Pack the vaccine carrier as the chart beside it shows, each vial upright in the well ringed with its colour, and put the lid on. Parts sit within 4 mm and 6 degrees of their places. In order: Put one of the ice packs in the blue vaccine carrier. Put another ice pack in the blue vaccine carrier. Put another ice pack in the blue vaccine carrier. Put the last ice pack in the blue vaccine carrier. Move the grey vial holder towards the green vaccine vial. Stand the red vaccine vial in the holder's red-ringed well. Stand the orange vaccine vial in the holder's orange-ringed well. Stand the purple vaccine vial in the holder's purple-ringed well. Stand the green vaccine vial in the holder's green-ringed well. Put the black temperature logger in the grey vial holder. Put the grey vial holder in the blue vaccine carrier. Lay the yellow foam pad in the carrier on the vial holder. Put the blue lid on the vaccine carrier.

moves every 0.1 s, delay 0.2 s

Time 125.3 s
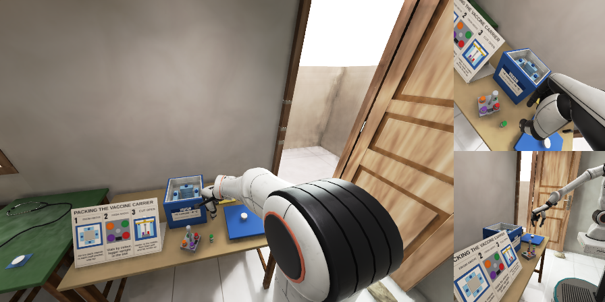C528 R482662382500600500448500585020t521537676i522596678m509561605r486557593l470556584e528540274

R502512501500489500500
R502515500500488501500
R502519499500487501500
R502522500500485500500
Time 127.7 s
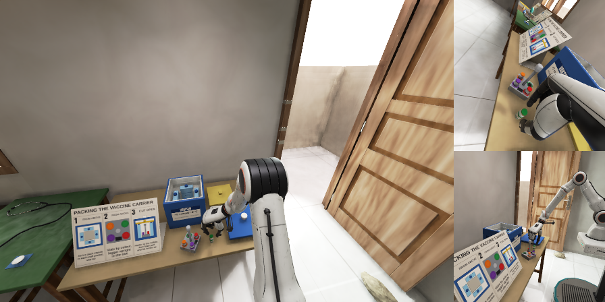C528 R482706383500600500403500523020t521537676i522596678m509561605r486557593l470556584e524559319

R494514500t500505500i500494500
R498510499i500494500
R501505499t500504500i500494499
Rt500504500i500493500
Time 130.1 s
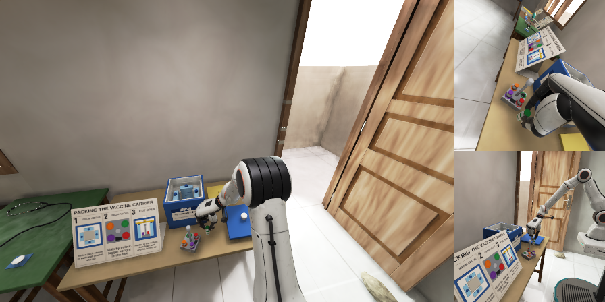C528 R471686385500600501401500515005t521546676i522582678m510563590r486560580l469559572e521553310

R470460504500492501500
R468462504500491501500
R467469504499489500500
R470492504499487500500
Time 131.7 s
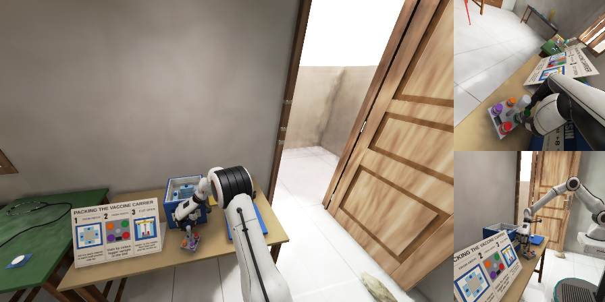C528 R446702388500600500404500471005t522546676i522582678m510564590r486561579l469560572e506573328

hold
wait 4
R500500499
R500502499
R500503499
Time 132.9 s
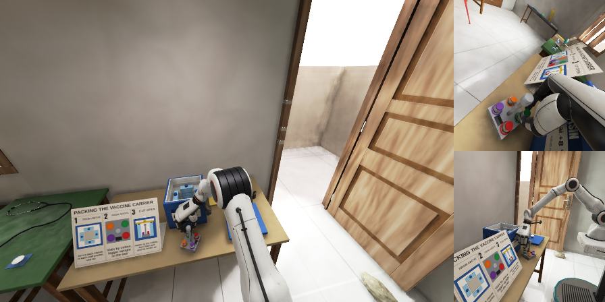C528 R446704388500600500404500472005t522546676i522582678m510564590r486561579l469560572e505573329

R501503499
hold
hold
hold
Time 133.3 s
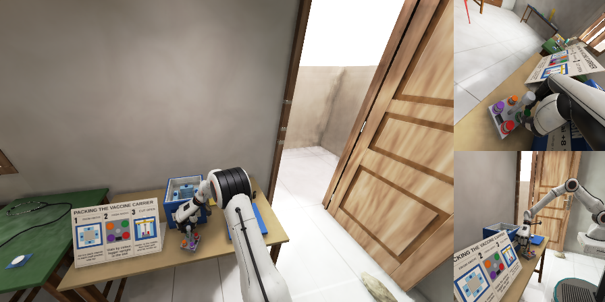C528 R446706388500600500404500472005t522546676i522582678m510564590r486561579l469560572e505574329

R501505500
R501510500
R501511499500499500500
R500508499
hold
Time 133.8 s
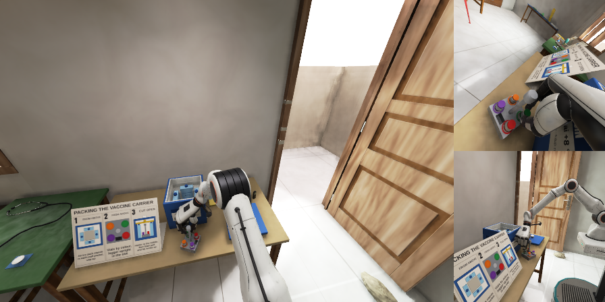C528 R446709388500600500404500471005t522546676i522582678m510564590r486561579l469560572e505576331

R501501500
hold
hold
R501498499t501507498i501494498
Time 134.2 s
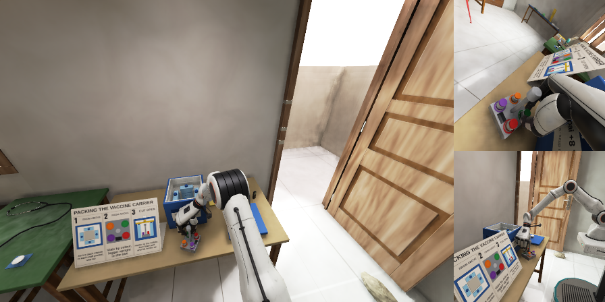C528 R446711388500600500404500471005t522546676i522582678m510564590r486561579l469560572e504577331

Rt500502499i500498499
Rt500499500i500501500
Rt500498500i500501500
Rt500498500i500502500
Rt500498500i499502500
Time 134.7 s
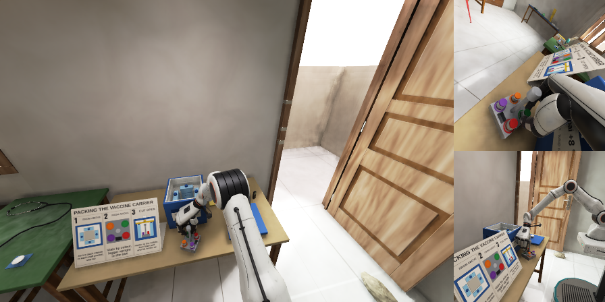C528 R446710388500600500404500471007t522545676i522584678m510564590r486561579l469560572e504577331

Rt500495500i499507500m500499502r500499502l500499502
Rt500493500i499510500m500499507
Rt500495500m500499506r500497509l501497507
Ri500505500m499499510r500498506l502496506
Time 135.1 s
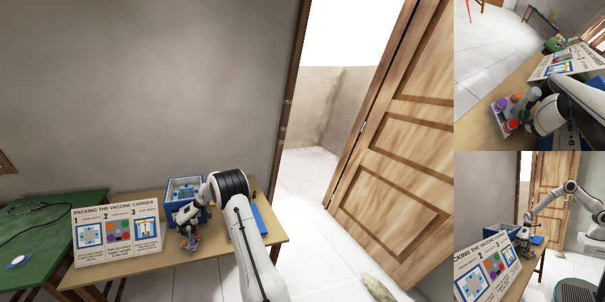C528 R446710388500600500404500471013t522541676i522588678m510563591r486560580l468559573e504577331

R500497500l501498507
R501488500i500501500m499500507r500498505l501499505
R501477499l500501504
R501466499m500500503l501500503
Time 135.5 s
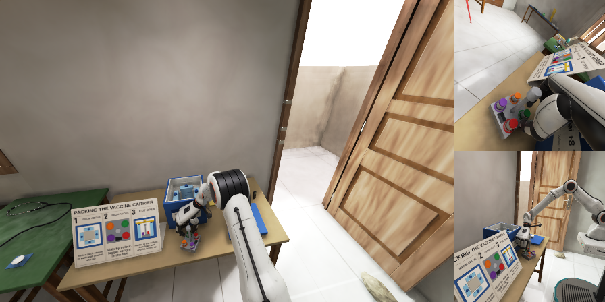C528 R446708388500600500404500471020t521537676i522596678m509561602r486557588l469555581e505576330

R501459499t500499500i500501500m500500502r500500502
R502451501500501500500r500501502
R504447502499502500500m500501501
R509446506499504500500i499500500
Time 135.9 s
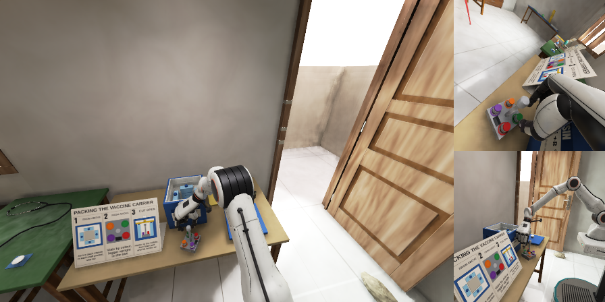C528 R446692388499600501404500471021t521537676i522597678m509561605r486556592l470555584e508567324

R516449511499507500500r500501501
R524454516499510500500
R530460521499513500500
R535467525499516499500
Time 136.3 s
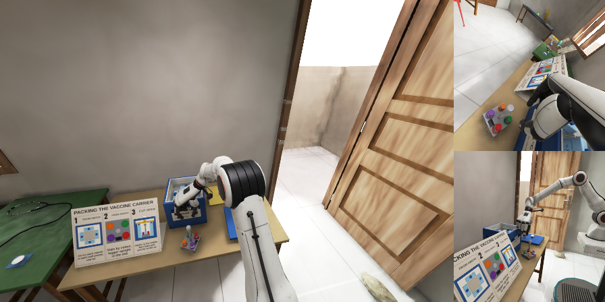C528 R451672391499600501402499479022t521536676i521598678m509562605r486557593l470555584e514559316

R539473528499518499500
R540477528500519500500
R540478528501519500500
R540478528500518499500
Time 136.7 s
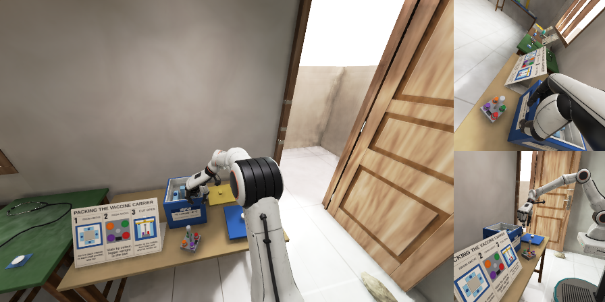C528 R469657404499600500400499508022t521536676i521598678m509562605r486557594l470555584e521555313

R540479529500518499500
R539479529501518499500
R540479528501519499500
R540478528501519499500
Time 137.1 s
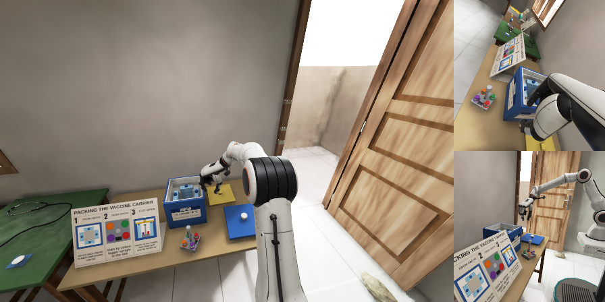C528 R484649415499600499405499532022t521536676i521598678m509562605r486557594l470555584e527554312

R540479529501519499500
R539479529501518499500
R540479529501518499500
R540478529501519499500
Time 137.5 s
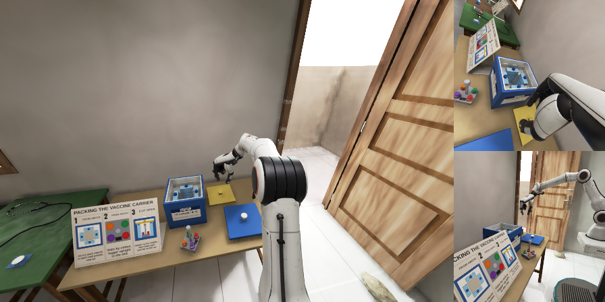C528 R503639430499600499420500560022t521536676i521598678m509562605r486557594l470555584e532555313

R540479529501519499500
R539479528501519499500
R539479528501519499500
R539478529501518499500
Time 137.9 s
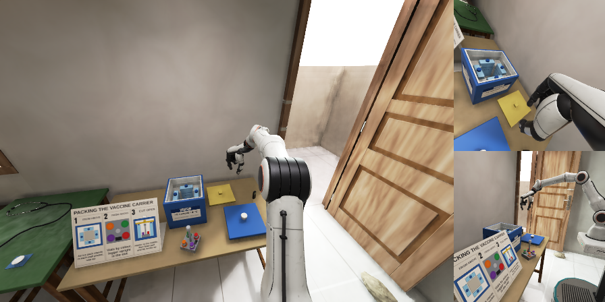C528 R519631441499600499438500578022t521536676i521598678m509562605r486557594l470555584e536557317

R539479529501518499500
R538481528501519499500
R536484526501519499500
R532490524502518498500
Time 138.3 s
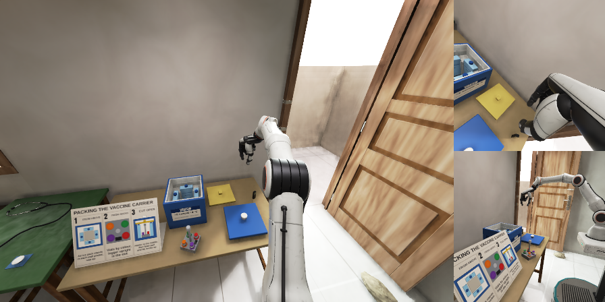C528 R538621455498600499466500594022t521536676i521598678m509562605r486557594l470555584e540564324

R529498521502518498500
R523508518501519499500
R518518514501519499500
R512529510501518498500
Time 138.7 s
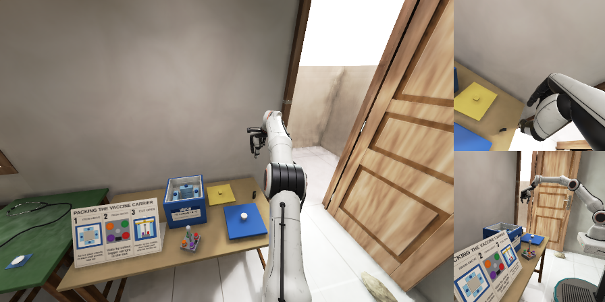C528 R550619464498600500491500600022t521536676i521598678m509562605r486557594l470555584e542572331

R507537506501518498500
R502545503501518499500
R499548500501518499500
R497552499500518499500
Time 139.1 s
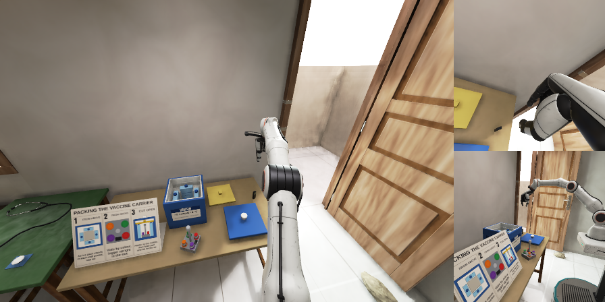C528 R556635468498600500522500597022t521536676i521598678m509562605r486557594l470555584e540572332

R497552499500518498500
R498552499500518498500
R498553498500518499500
R498555498500518499500
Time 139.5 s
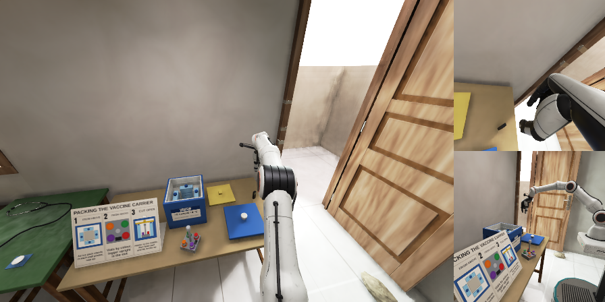C528 R556655468498600500546501589022t521536676i521598678m509562605r486557594l470555584e537576335

R497556499500518499500
R497555499500518498500
R498553499500516498500
R498547499500512499500
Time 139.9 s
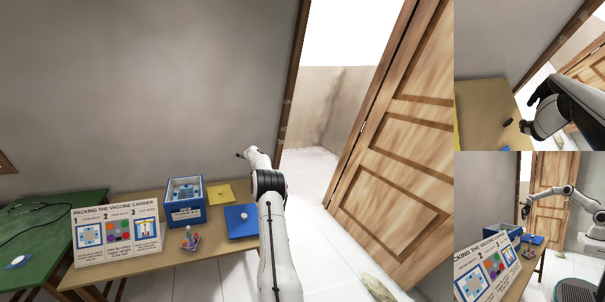C528 R556682468498600501571501570022t521536676i521598678m509562605r486557594l470555584e533587342

R498538499500509499500
R498527498500505499500
R499518498
R500508499
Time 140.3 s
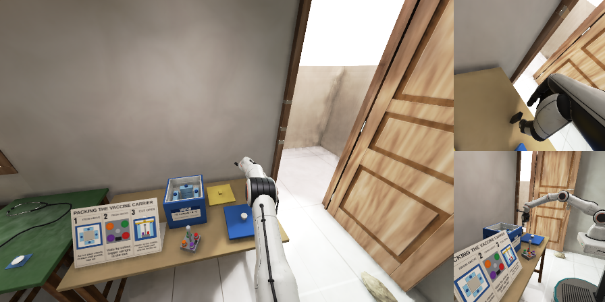C528 R556698468499600500580501559022t521536676i521598678m509562605r486557594l470555584e531598347

R499503499
hold
hold
hold
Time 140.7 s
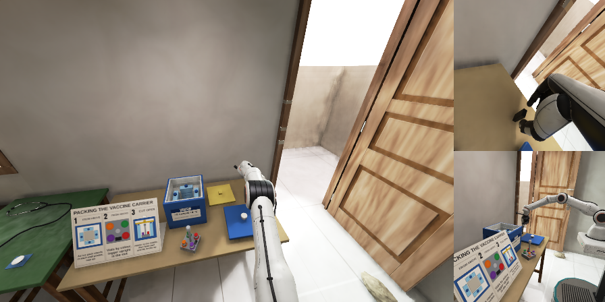C528 R555702468500600500580500559022t521536676i521598678m509562605r486557594l470555584e531599348

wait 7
R502505500
R504512501t500501500i500497500
R504514501500499500500t500504500i500495500
R501509500i500495500
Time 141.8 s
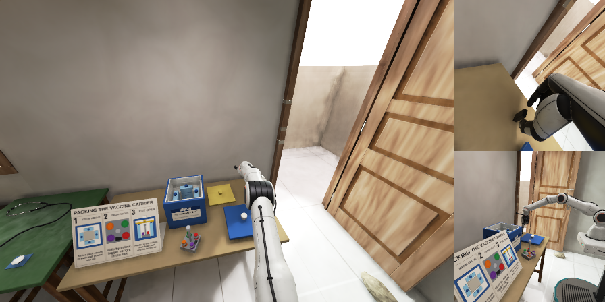C528 R557705469500600500580500560021t521537676i521597678m509562605r486557594l470555584e532602348

R499503499i500494500
Rt500503501i500495500
R500499499i500494500
Rt500504500i500494500
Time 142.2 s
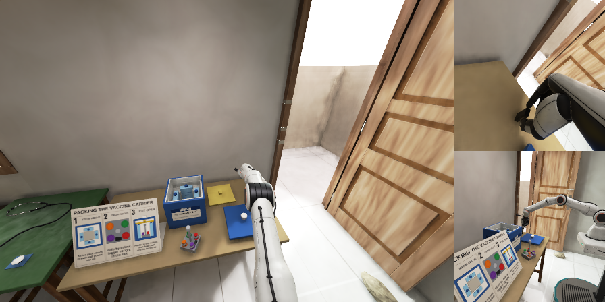C528 R557707469500600500580500560014t521540676i522591678m509562605r486557594l470555584e532603349

Rt500506500i501494500
Rt500506500i501494500
Rt500502499i501497499
Rt500506498i501492497m500500498r500500498l500500498
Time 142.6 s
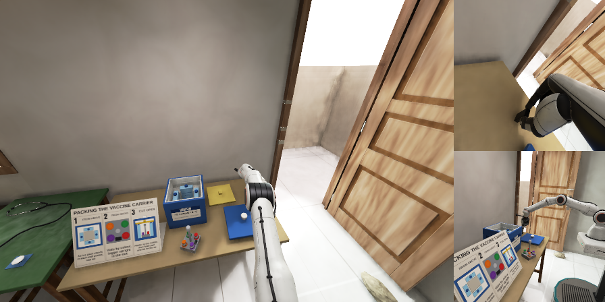C528 R557707469500600500580500560008t522544677i522586679m509562605r486557594l470555584e532603349

Rt501511496i502488495m500499495r500500496l501500496
Rt501513496i501488496r500500496
Rt501513496m500500495r500500496l501501496
Ri501488497m500500495r500500496l501501496
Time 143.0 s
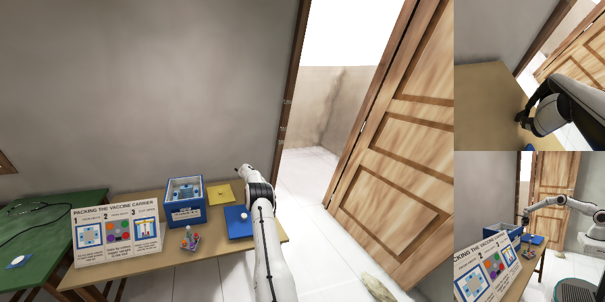C528 R557707469500600500580500560007t521544676i522584678m509561601r486557590l470556581e532603349

R500497499r499500496
R500489499t501512497m500500496r499501496l500501497
R499478499m500500496r499501496l500501497
R497466496
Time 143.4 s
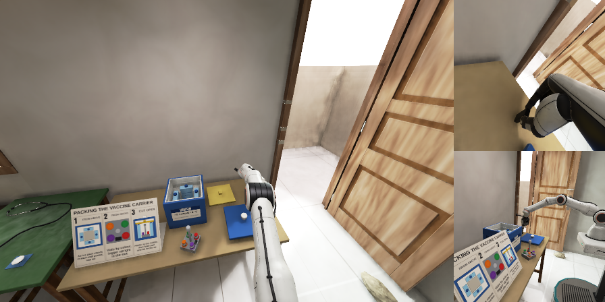C528 R557706469500600500580500560007t521545676i522585678m509562596r486557586l470557577e532602349

R492462491500499500500m500500496r500501496l500501497
R482463482500496500500
R472470473499494500500m500501496r500502498l500501498
R466479467499494500500
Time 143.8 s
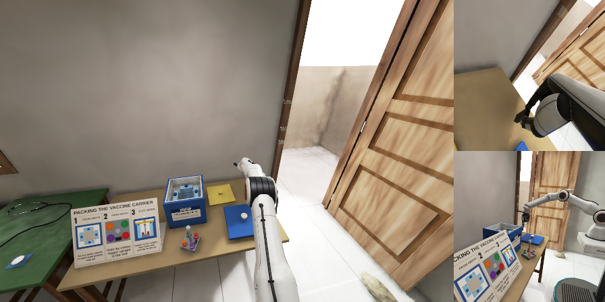C528 R553691465499600501578500562007t521545676i522585678m509562592r486558581l469558573e530589343

R462488463499493500500m500502498r499502499l500501499
R462495462499493500500
R461497462499493501500t502512497r499502499
R461498463499492501500
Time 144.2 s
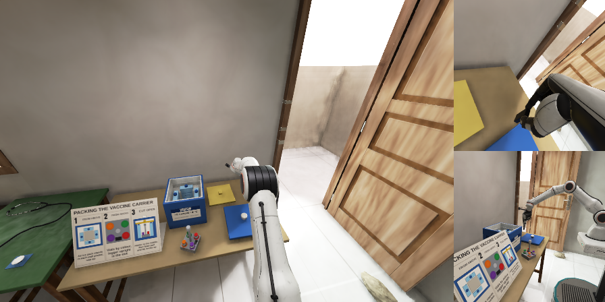C528 R537685451500600502571499570008t521545676i522585678m509564589r485560580l469559572e525572332

R461498462499492500500
R462498462498493500500
R461498463498492501500
R461498463499492501500
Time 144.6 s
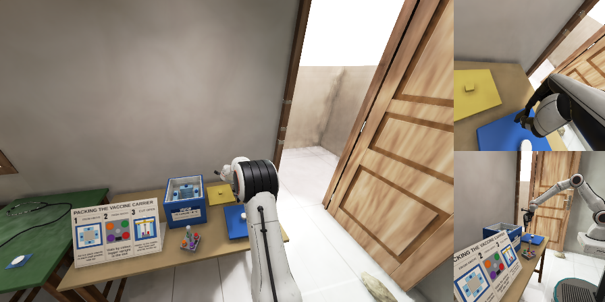C528 R518684433500600502562499579008t522545676i522585678m509564589r485561580l469560572e519561321

R461498462499492501500
R462498462499493501500
R461499462498493500500
R461499463498492500500
